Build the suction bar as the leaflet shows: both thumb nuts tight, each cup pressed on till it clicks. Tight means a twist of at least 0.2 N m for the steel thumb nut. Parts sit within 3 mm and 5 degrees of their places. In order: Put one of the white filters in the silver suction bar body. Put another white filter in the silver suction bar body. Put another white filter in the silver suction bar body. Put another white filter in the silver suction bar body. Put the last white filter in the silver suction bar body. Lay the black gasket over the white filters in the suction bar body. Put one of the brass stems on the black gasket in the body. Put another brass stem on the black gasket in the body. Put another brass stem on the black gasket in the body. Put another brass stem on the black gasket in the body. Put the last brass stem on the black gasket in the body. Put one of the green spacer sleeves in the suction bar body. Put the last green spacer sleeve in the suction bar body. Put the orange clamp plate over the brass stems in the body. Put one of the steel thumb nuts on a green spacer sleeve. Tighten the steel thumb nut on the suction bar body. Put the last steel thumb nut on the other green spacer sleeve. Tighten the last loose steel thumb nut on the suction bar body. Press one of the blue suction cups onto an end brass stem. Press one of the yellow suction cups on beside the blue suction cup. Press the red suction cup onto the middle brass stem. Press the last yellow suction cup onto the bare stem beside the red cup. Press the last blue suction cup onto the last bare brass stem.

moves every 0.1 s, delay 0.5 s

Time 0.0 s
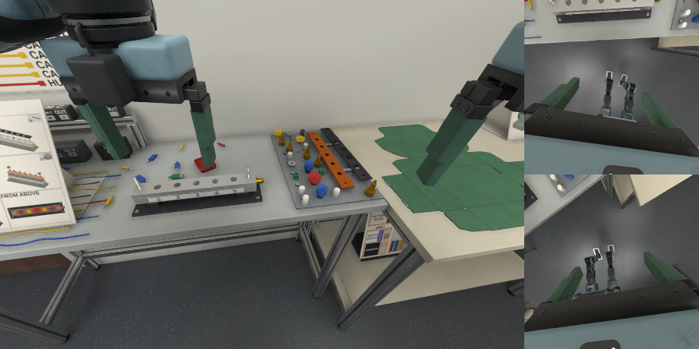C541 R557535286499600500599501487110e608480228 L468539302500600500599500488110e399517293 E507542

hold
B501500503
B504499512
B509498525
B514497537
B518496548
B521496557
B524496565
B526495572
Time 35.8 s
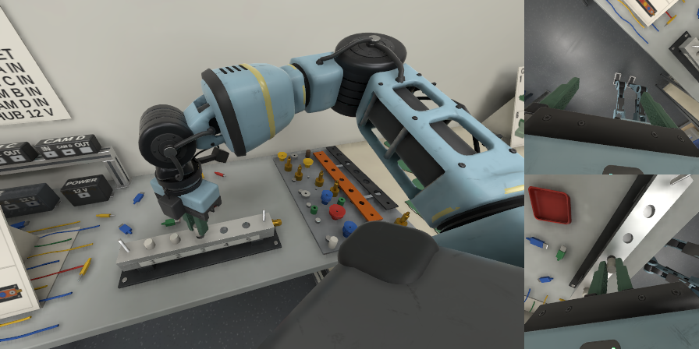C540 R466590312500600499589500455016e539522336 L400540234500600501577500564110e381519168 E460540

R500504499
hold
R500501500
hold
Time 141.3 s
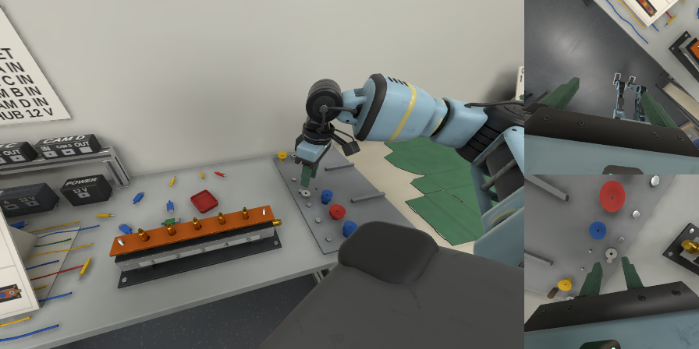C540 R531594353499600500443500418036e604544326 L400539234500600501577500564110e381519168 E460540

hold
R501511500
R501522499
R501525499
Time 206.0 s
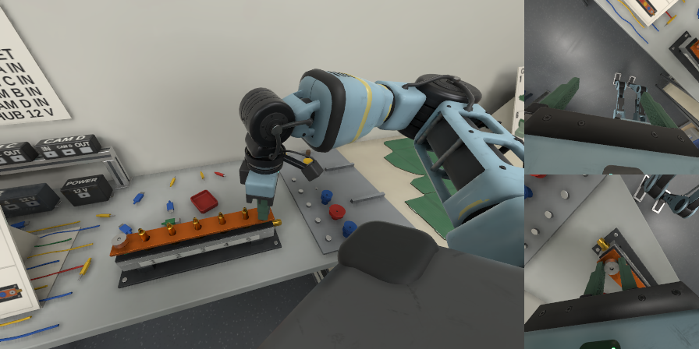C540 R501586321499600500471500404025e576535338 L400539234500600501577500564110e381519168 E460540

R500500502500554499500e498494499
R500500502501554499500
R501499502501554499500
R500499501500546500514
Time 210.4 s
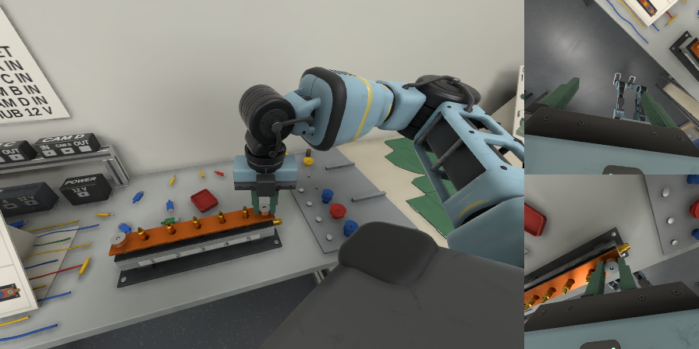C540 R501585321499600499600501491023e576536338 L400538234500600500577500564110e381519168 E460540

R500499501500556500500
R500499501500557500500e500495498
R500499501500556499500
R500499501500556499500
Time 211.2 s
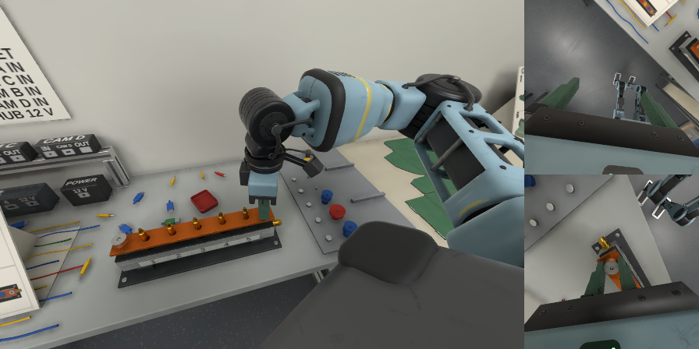C540 R501586321499600500481499402023e576535338 L400539234500600501577500564110e381519168 E460540

R500499501500557499500
R500499501501556499500
R500499501501556499500e499494499
R501499501501549499514
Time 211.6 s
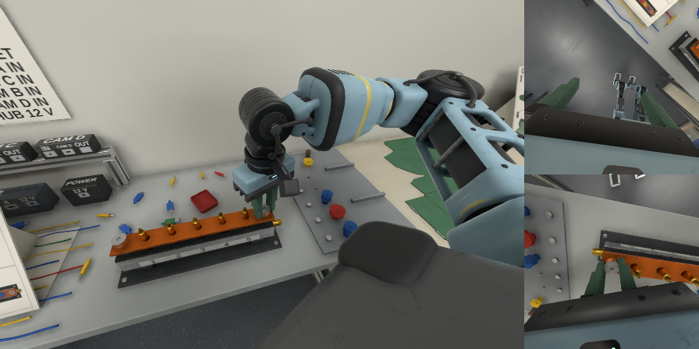C540 R501586321499600500414499448023e576534338 L400539234500600501577500564110e381519168 E460540

R501499501500510500511
R500499501500469500500
R500501500500448500500e500503501
R500500500500444500500
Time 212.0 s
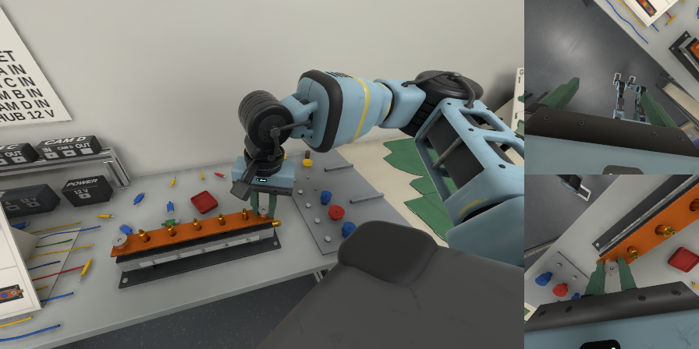C540 R500587321500600500408500538023e576533338 L400540235500600501577500564110e381520168 E460540

R500500500500443500500
R500501500500444500500e498501500
R500500500500444500500
R500500500500443500500
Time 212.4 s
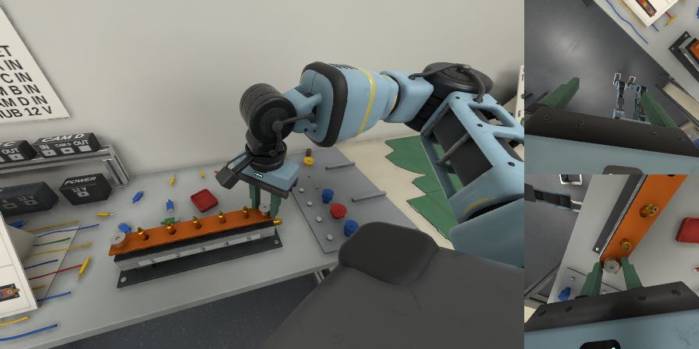C540 R501585321500600500411500545034e577532337 L400538234500600501577500564110e381519168 E460540

R500500500500443500500
R500500500500444500500e500501500
R500500500500444500500
R500500500500444500500
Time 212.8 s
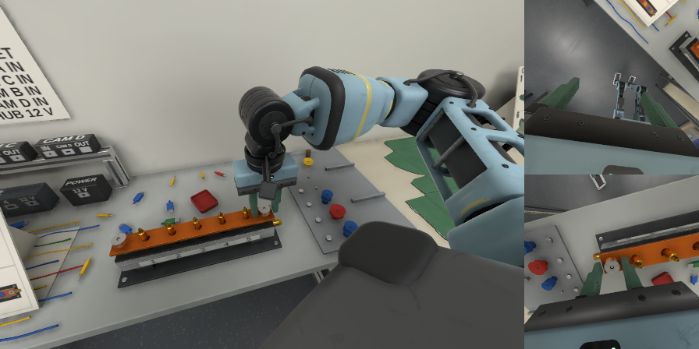C540 R501586321500600500407500464034e576534338 L400539234500600500577500564110e381519168 E460540

R500500500499443500500e501503501
R500500500499444500500
R500500500500444500500
R500500500500444500500e500500501
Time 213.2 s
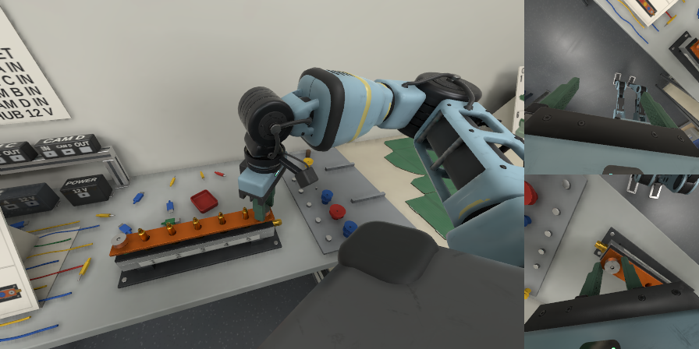C540 R501586321500600500464500407034e576535338 L400539234500600501577500564110e381519168 E460540

R500500500500444500500
R500500500499444500500
R500500500499444500500
R500500500500444500500e499500500
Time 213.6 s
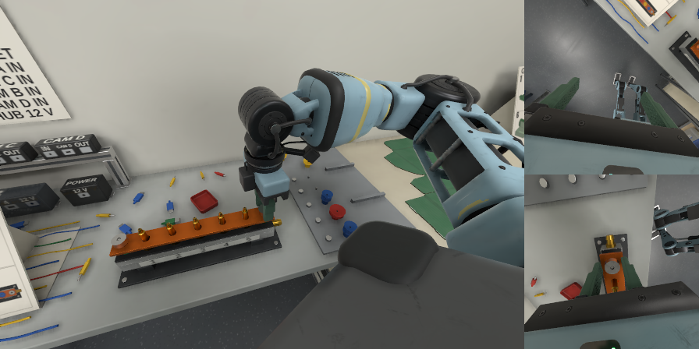C540 R501586321500600500545500411034e576536338 L400539234500600500577500564110e381519168 E460540

R500500500500444501500
R500500500500443500500
R500501500500444500500
R499500500500451500479e498500500
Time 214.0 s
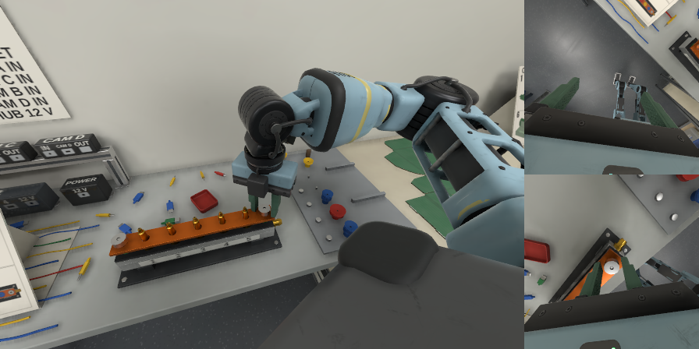C540 R501586321500600499599500484034e576538338 L400539234500600501577500564110e381519168 E460540

R500500500500489500500
R500500500500530500500
R501501500500551500500
R501501500500555500500e502498500
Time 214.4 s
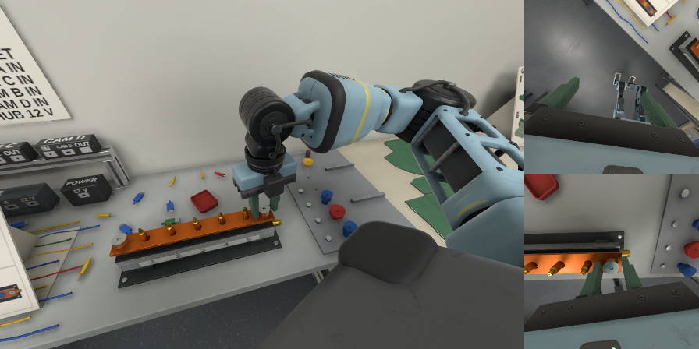C540 R501586321500600500584500554034e576539339 L400539234500600501577500564110e381519168 E460540

R501501500500556500500
R501501500500555500500e501495500
R500501500500555500500
R500501500500554500500
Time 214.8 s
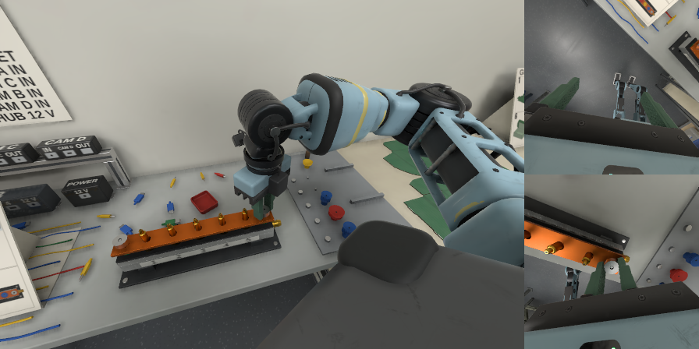C540 R500587322499600500572500569024e576540339 L400541235500600501577499564110e381520168 E460540

R500501500500554500500
R500501500500555500500e500496500
R500501500500555500500
R500501500500554500500
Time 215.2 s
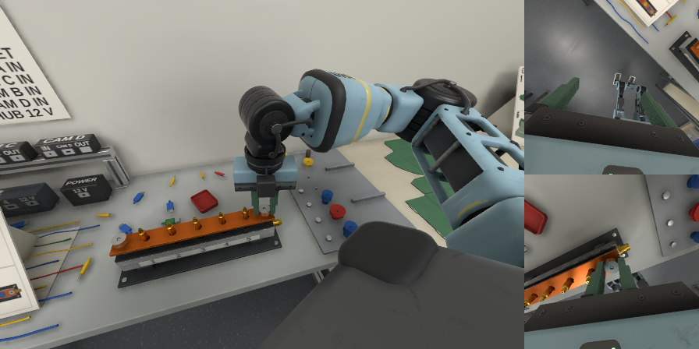C540 R501585321499600500599501484023e576536338 L400539234500600500577500564110e381519168 E460540

R500501501500555500500e500498501
R500501501500555500500
R499501501500554500500
R499501501500554500500e500496500 Le500501500
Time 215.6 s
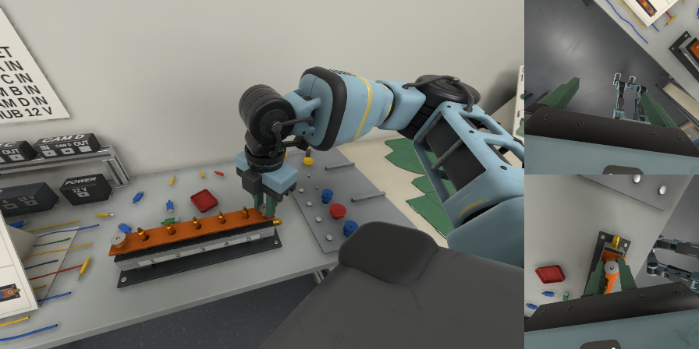C540 R501586321500600500565500424023e576536338 L400539234500600501577500564110e381519168 E460540

R500501501500554500500
R500501501500555500500
R500500502500555500500e500496499
R500500502500552500500
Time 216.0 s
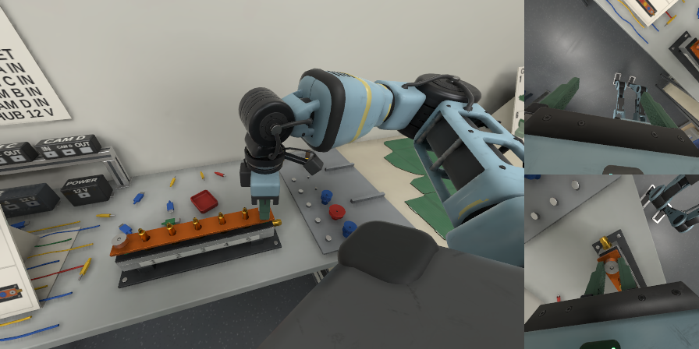C540 R501586321500600500480500402023e576536338 L400540234500600501577500564110e381519168 E460540

R500500502500533500500
hold
hold
hold
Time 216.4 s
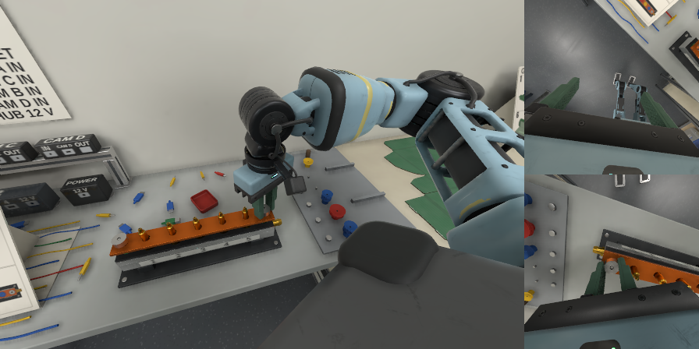C540 R501586321500600500422500438023e576535338 L400539234500600501577500564110e381519168 E460540

R500500502500523500500
R500500502500541500500
R500500502501532499500
Re500496500
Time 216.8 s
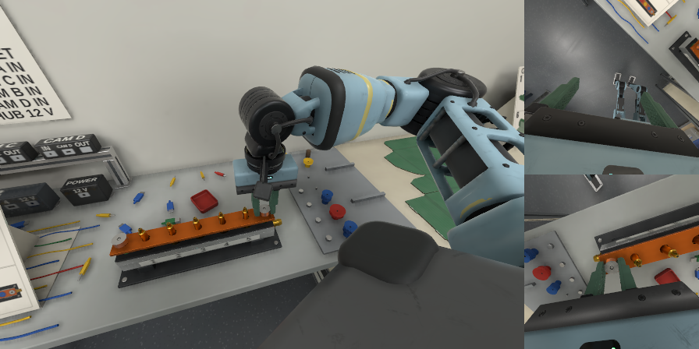C540 R501586321499600499402499482023e577534338 L400539234500600501577500564110e381519168 E460540

hold
R501500502500501500500
hold
R501500502500504500500
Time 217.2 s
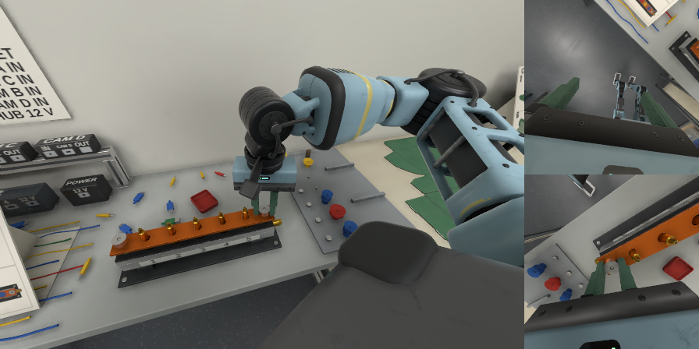C540 R501586321499600499402500518023e576534338 L400539234500600501577500564110e381519168 E460540

R500500502501523500500
R500500502501539500500e500494499
R501500502500531500500
hold
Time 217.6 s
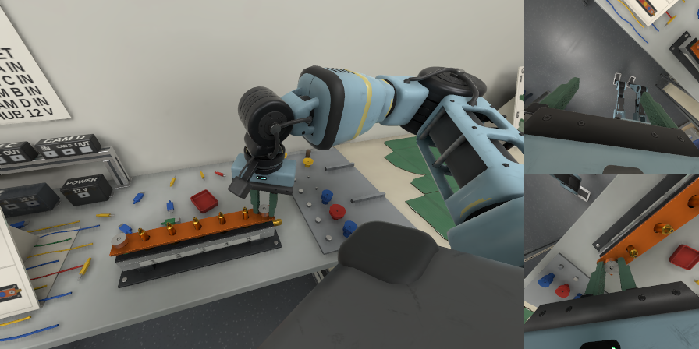C540 R501586321500600499402500522023e576533338 L400539234500600501577500564110e381519168 E460540

R500500500
hold
R500500500500501500514
R500500500500501500510
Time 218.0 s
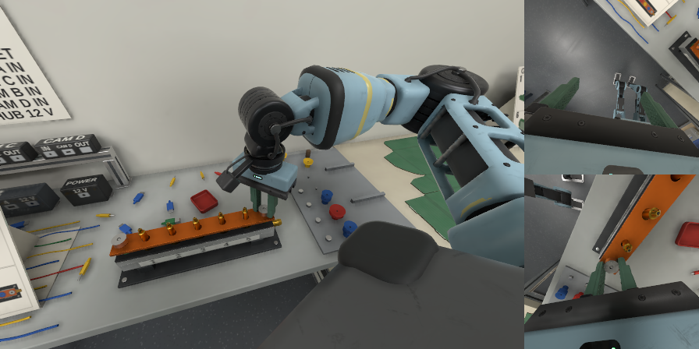C540 R501586321500600500416500554025e576533338 L400539234500600501577500564110e381519168 E460540

hold
hold
R500498500
R500486500
R501474501500499500500
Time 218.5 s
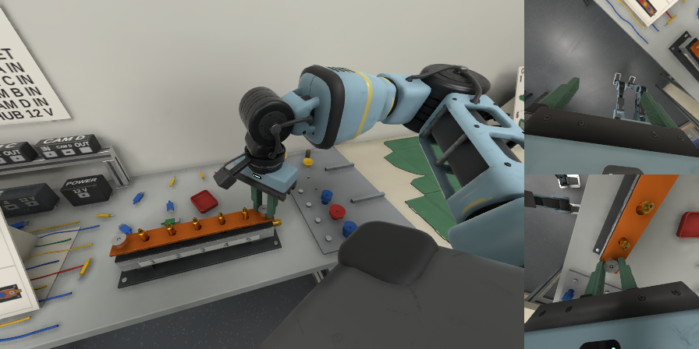C540 R501586321499600499419500558028e577532338 L400539234500600500577500564110e381519168 E460540

R509471506501493499500
R520475512501487499500
R529485517500483500500
R533494520499482500500
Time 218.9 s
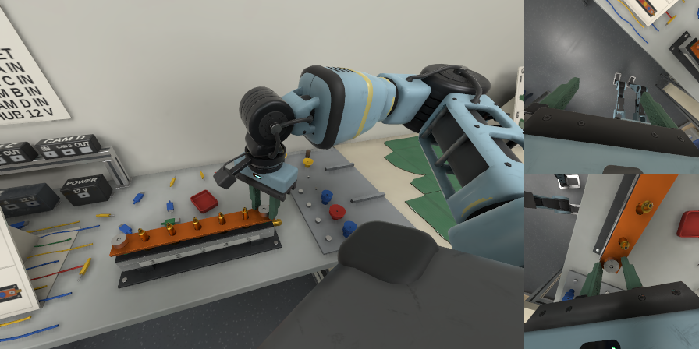C540 R501585321500600499419500559035e577531337 L400539234500600501577500564110e381519168 E460540

R535500521500482500500
R535502521500483500506
R535503521500483499500
R535504521500482500500
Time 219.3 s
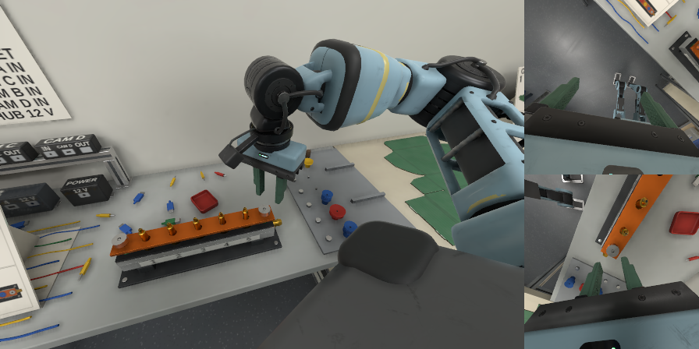C540 R505575324500600500414500551035e581529336 L400540234500600501577499564110e381519168 E460540

R535507520501482500500
R533511520501482500500
R531517519500482500500
R528522517500483500500
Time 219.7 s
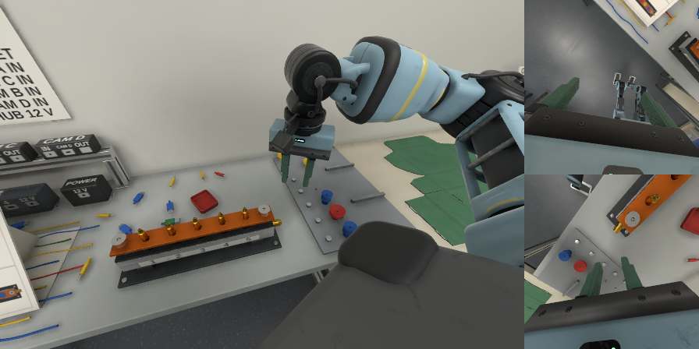C540 R520574332499600500404499526036e596534331 L400539234500600501577499564110e381519168 E460540

R522530513501487500500
R514534508501491500500
R507531503500495499500
R502524501
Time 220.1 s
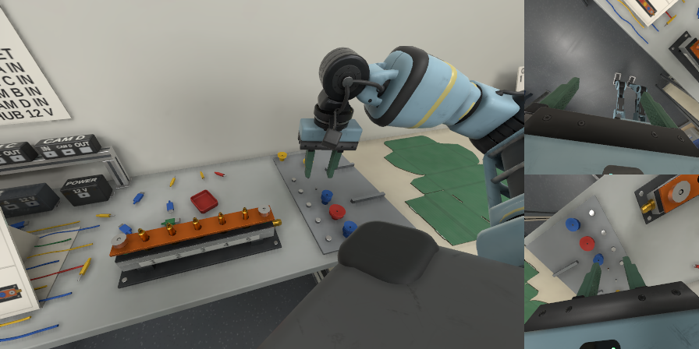C540 R534577341499600500400499500041e608540323 L400539234500600501577499564110e381519168 E460540

R500514500
R500507500
hold
R500501500
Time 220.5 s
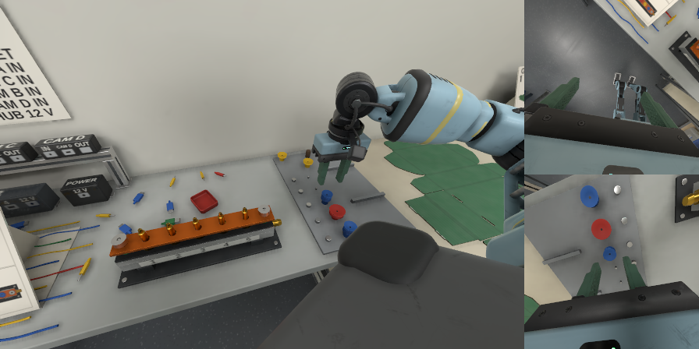C540 R544589347499600500402499480041e615544317 L400539234500600501577500564110e381519168 E460540

hold
hold
hold
R500507500
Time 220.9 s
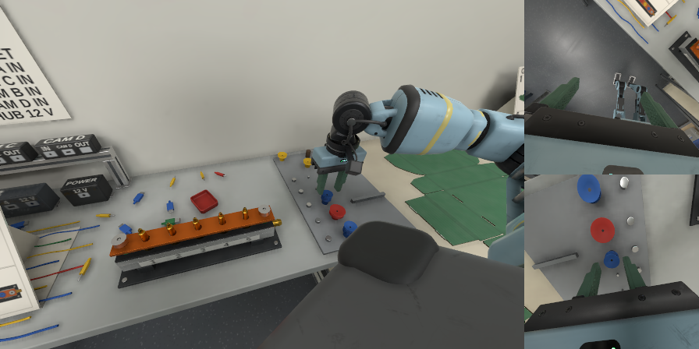C540 R544596347500600500402500479041e615545317 L400539234500600501577500564110e381519168 E460540

R500513500500500501500
R500515499
R500512499
R500508500
R500504500
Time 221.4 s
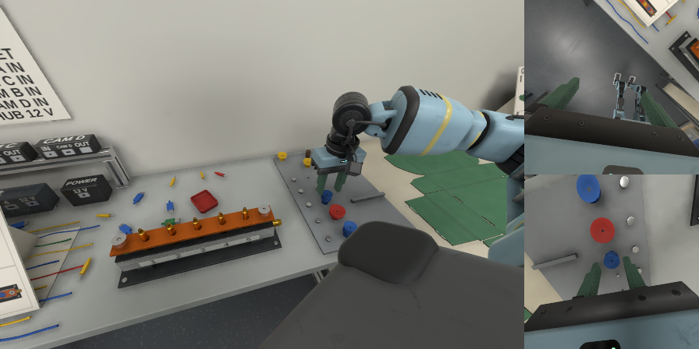C540 R544597347500600500402500479041e616545317 L400539234500600501577500564110e381519168 E460540

R500501500
R500500500
R500500500500500500480
hold
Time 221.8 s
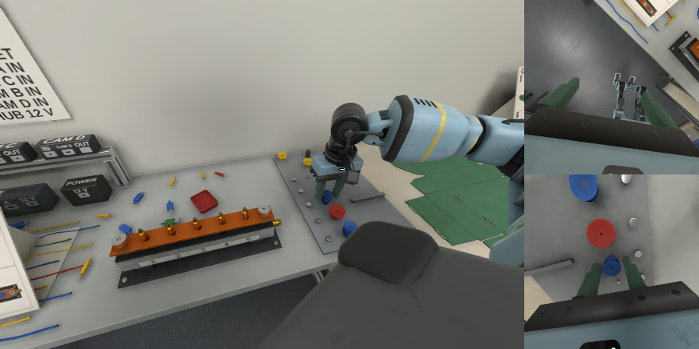C540 R544602347499600500402499479041e616545316 L400539234500600501577500564110e381519168 E460540

hold
hold
hold
hold
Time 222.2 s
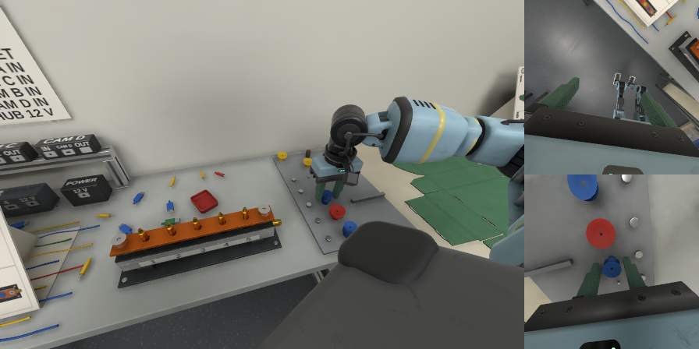C540 R544603347499600500402499479036e616545316 L400539234500600501577500564110e381519168 E460540

R500486500500500500490
R500470500
R500455501
R499448500
R495446499500498500500
R490450497500496500500
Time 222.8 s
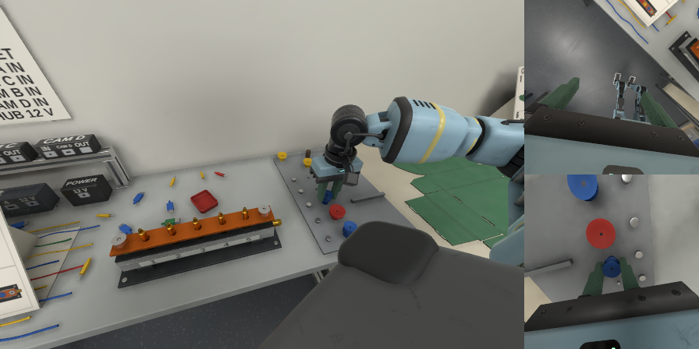C540 R544602347499600500402499479028e616545316 L400539234500600501577500564110e381519168 E460540

R474464490499492499500e477483519 Le500501500
R458479483499488499500
R448488479500486499500
R447494478500486500500
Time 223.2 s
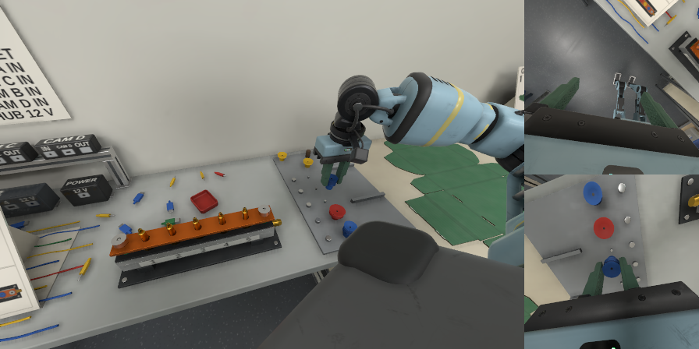C540 R544586347499600501402499479028e615544317 L400539234500600501577500564110e381519168 E460540

R448497479500487501500
R448497479500487501500e454484518
R447497478500487500500e452482515
R447497478500487500500
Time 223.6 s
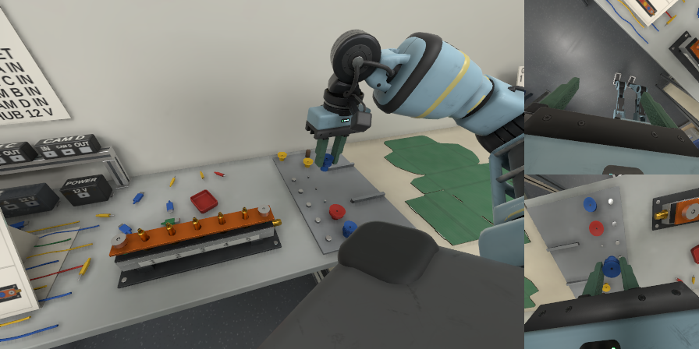C540 R531569342499600500406500465028e601535327 L400539234500600500577500564110e381519168 E460540

R448497479500486500500
R448497479499486501500
R448497479500487501500
R448497479500487500500e445489497
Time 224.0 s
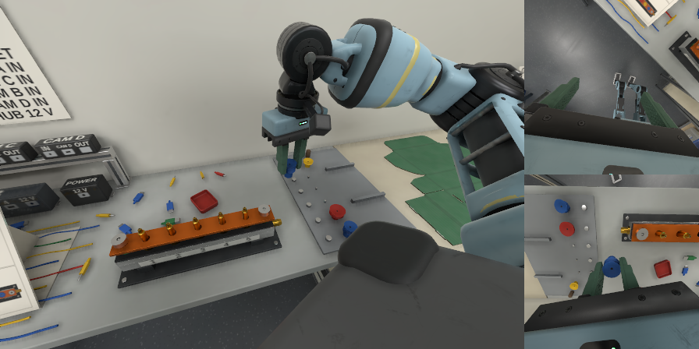C540 R511567334499600500414500450028e587530334 L400539234500600500577500564110e381519168 E460540

R448497478500486500500
R448497479500487501500
R448498479500487501500
R448498479500487500500
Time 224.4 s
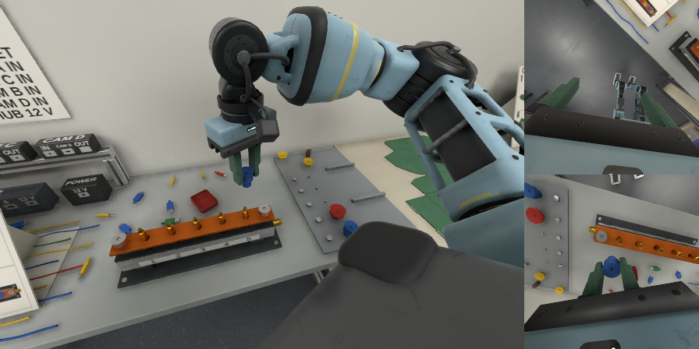C540 R486565323500600500427500432028e558524338 L400539234500600500577500564110e381519168 E460540

R450503480501488500500
R455508482501491501500
R471515488500495501500
R488520495
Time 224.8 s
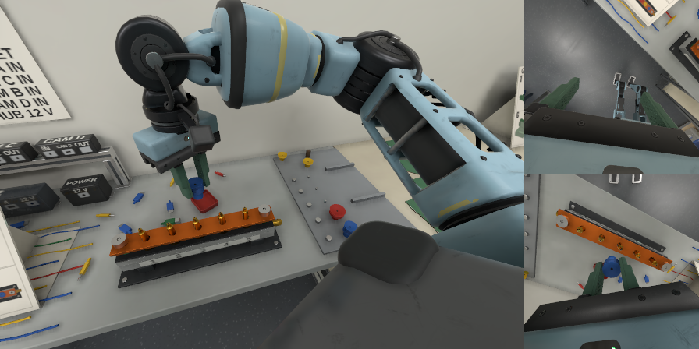C540 R464564314500600500442500419028e534521334 L400539234500600500577500564110e381519168 E460540

R498516500
R500508501
R500503501
hold
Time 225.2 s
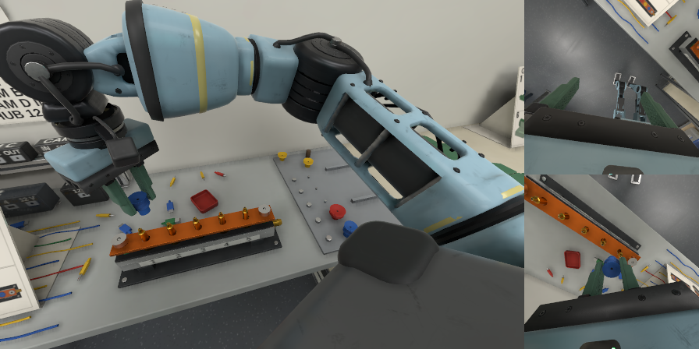C540 R444566306500600500456500410028e516523327 L400539234500600500577500564110e381519168 E460540

hold
hold
R500504500
R500508500
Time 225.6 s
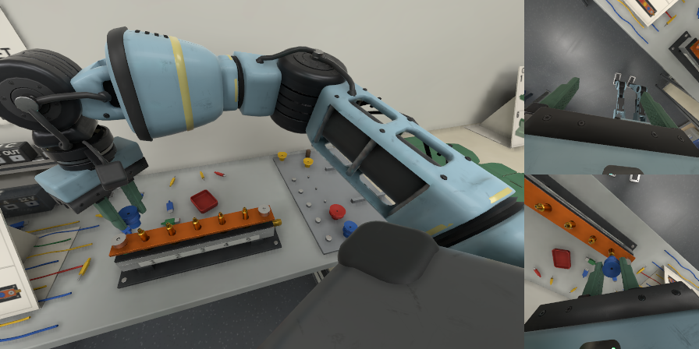C540 R442572305500600500456500410028e516525327 L400539234500600500577500564110e381519168 E460540

R500508500
R500506500
R501507499
R501508499
R500510500
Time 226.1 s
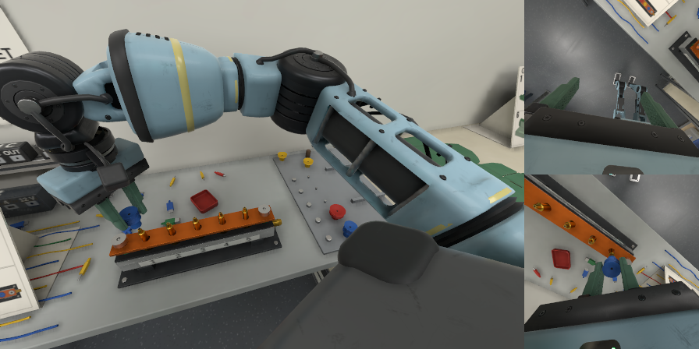C540 R442573305500600500456500410028e516525328 L400539234500600501577500564110e381519168 E460540

R499509500
R499508500
R499508500500499500500
hold
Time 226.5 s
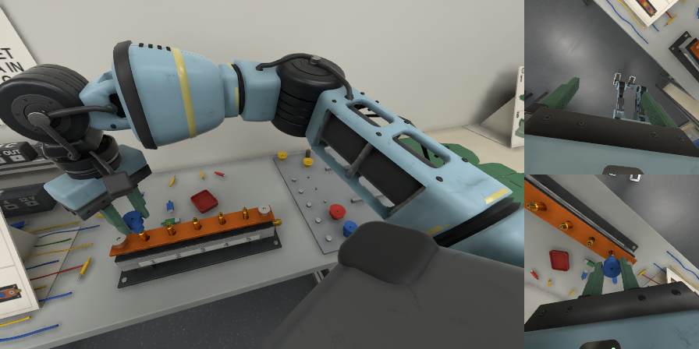C540 R442576305500600500456500410028e516527328 L400539234500600501577500564110e381519168 E460540

hold
R500504500e499497499
R500500500e501494499
R500499500e499497499
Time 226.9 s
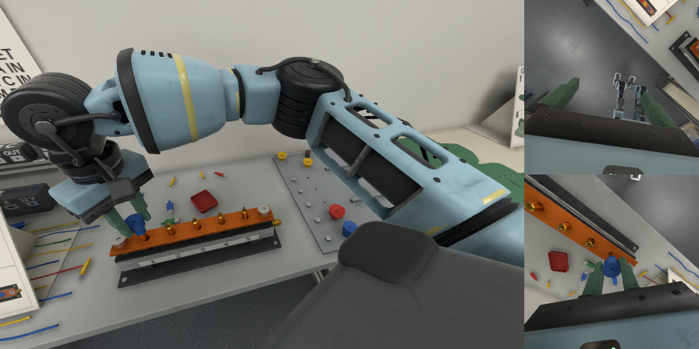C540 R442577305500600500456500410028e515528328 L400539234500600501577500564110e380519168 E460540

Re500500500
hold
hold
R499499500500500500514
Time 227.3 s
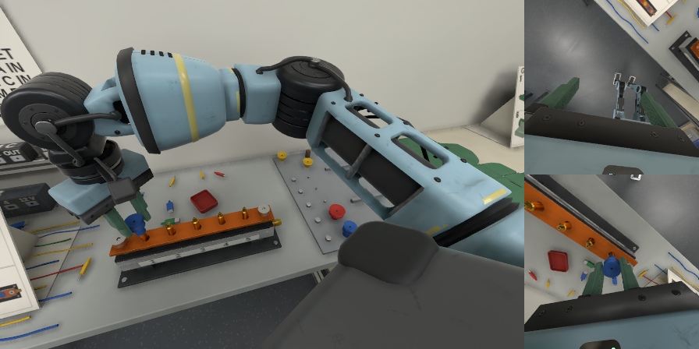C540 R442577305499600500456500410028e516526328 L400539234500600500577500564110e381519168 E460540

R499499500500500500510
R500499500
hold
R501492501
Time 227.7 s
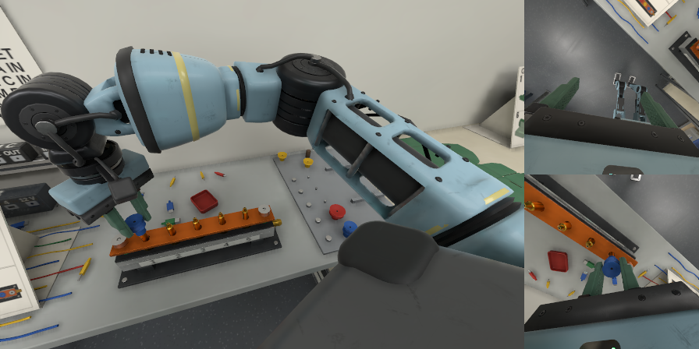C540 R442577305500600500456500410028e516527328 L400539234500600501577500564110e381519168 E460540

R502477502
R511471510500498500500
R526478522500494500500
R537489532500493500500
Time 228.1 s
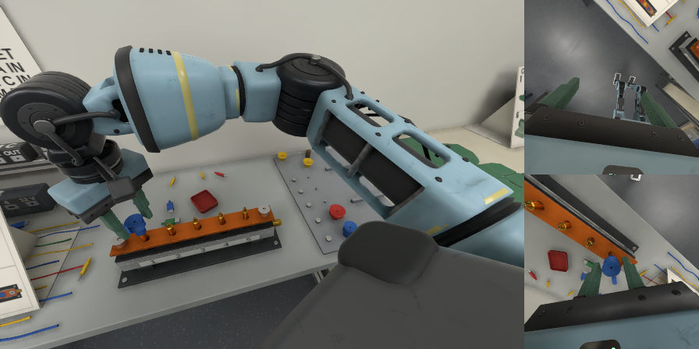C540 R442577305500600500456500410038e516527328 L400539234500600501577500564110e381519168 E460540

R541496536500493500500
R542499537500492499506
R541501536500492499500
R541502535500492500500
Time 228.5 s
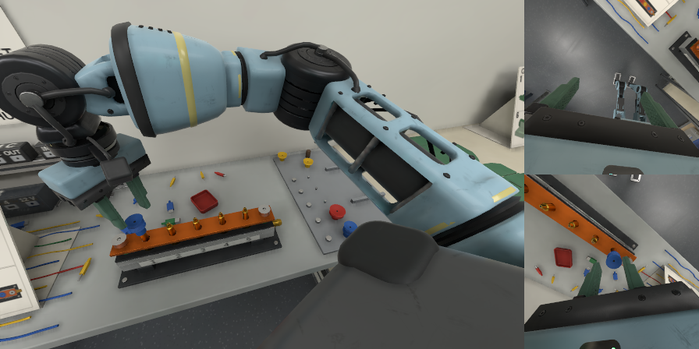C540 R446568308499600500459500409038e522523330 L400540234500600501577499564110e381519168 E460540

R542502536500492500500
R542501537500493499500e543504504
R541501536500493499500
R541501536500492500500
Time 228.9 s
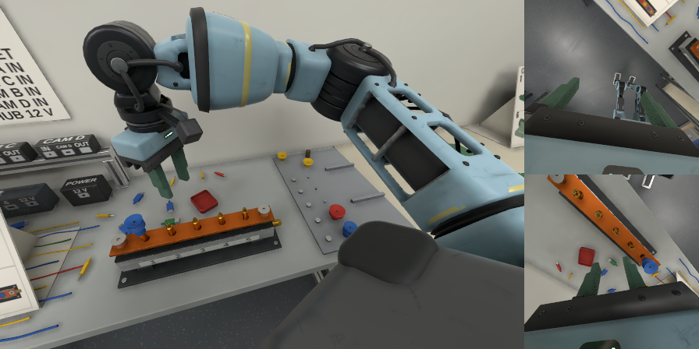C540 R461566322499600500468500405045e536524336 L400539234500600501577500564110e381519168 E460540

R542501536500492500500
R542502536500492499500
R541502537500492499500
R541501536500493500500e528504495
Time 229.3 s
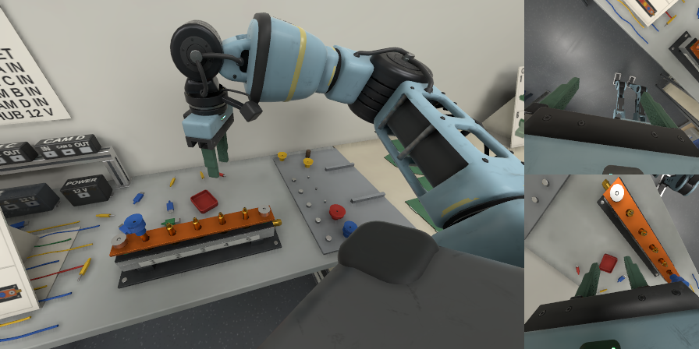C540 R479567337499600500479500402044e555527339 L400539234500600501577499564110e381519168 E460540

R542501536500493500500e527504494
R542502536501492500500e524505494
R542503536500492499500e520504494
R540505535500492500500
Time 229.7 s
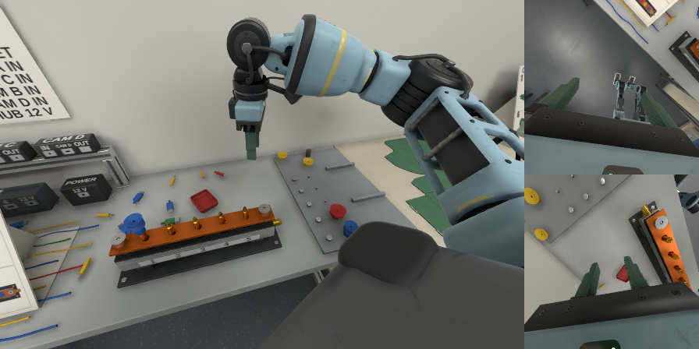C540 R497567352499600500491500400044e571530338 L400539234500600501577499564110e381519168 E460540

R539511535501492500500
R537522533501493500500
R532532528500493499500
R524541520500493499500
